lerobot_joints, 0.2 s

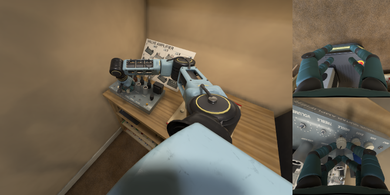R joints 72 55 -78 98 60 -94 13, 522 -330 922, 16 -30 -94, 88 47 -1, 18, tips 18 -16 130, 19 18 131, -19 6 127, -19 -4 127. L joints -1 30 -87 42 -152 13 50, 51 316 418, -10 0 -99, 98 -17 -10, 40, tips 19 28 131, 19 -28 131, -19 -28 131, -19 27 131. Torso joints 703. Base. Head -47 50. Camera 105 -57 1399, 44 -47 -77, -73 -68 0
{"right_j1.pos": 71.7, "right_j2.pos": 55.3, "right_j3.pos": -77.5, "right_j4.pos": 98.3, "right_j5.pos": 60.0, "right_j6.pos": -93.9, "right_j7.pos": 13.4, "right_grip.pos": 16, "right_thumb_x.pos": 18.2, "right_thumb_y.pos": -16.3, "right_thumb_z.pos": 129.9, "right_index_x.pos": 18.6, "right_index_y.pos": 17.9, "right_index_z.pos": 131.0, "right_middle_x.pos": -18.6, "right_middle_y.pos": 5.8, "right_middle_z.pos": 127.3, "right_ring_x.pos": -18.6, "right_ring_y.pos": -4.4, "right_ring_z.pos": 127.3, "left_j1.pos": -0.9, "left_j2.pos": 30.1, "left_j3.pos": -87.1, "left_j4.pos": 41.7, "left_j5.pos": -151.8, "left_j6.pos": 13.4, "left_j7.pos": 50.0, "left_grip.pos": 36, "left_thumb_x.pos": 18.6, "left_thumb_y.pos": 28.0, "left_thumb_z.pos": 131.3, "left_index_x.pos": 18.6, "left_index_y.pos": -28.3, "left_index_z.pos": 131.3, "left_middle_x.pos": -18.6, "left_middle_y.pos": -27.6, "left_middle_z.pos": 131.4, "left_ring_x.pos": -18.6, "left_ring_y.pos": 27.5, "left_ring_z.pos": 131.4, "t1.pos": 702.9, "forward.pos": 0.0, "left.pos": 0.0, "turn_left.pos": 0.0, "pan.pos": -47.1, "tilt.pos": 50.1}

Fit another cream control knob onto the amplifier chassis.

{"right_j1.pos": 71.5, "right_j2.pos": 55.4, "right_j3.pos": -77.6, "right_j4.pos": 98.3, "right_j5.pos": 59.7, "right_j6.pos": -93.4, "right_j7.pos": 13.4, "right_grip.pos": 3, "right_thumb_x.pos": 18.3, "right_thumb_y.pos": 2.7, "right_thumb_z.pos": 121.9, "right_index_x.pos": 18.6, "right_index_y.pos": -16.1, "right_index_z.pos": 112.0, "right_middle_x.pos": -18.6, "right_middle_y.pos": -15.0, "right_middle_z.pos": 114.4, "right_ring_x.pos": -18.6, "right_ring_y.pos": 16.1, "right_ring_z.pos": 114.6, "left_j1.pos": -0.9, "left_j2.pos": 30.1, "left_j3.pos": -87.1, "left_j4.pos": 41.6, "left_j5.pos": -151.8, "left_j6.pos": 13.3, "left_j7.pos": 50.0, "left_grip.pos": 36, "left_thumb_x.pos": 18.6, "left_thumb_y.pos": 28.2, "left_thumb_z.pos": 131.3, "left_index_x.pos": 18.6, "left_index_y.pos": -27.9, "left_index_z.pos": 131.6, "left_middle_x.pos": -18.6, "left_middle_y.pos": -28.1, "left_middle_z.pos": 131.6, "left_ring_x.pos": -18.6, "left_ring_y.pos": 28.0, "left_ring_z.pos": 131.7, "t1.pos": 702.9, "forward.pos": 0.0, "left.pos": 0.0, "turn_left.pos": 0.0, "pan.pos": -47.1, "tilt.pos": 50.1}
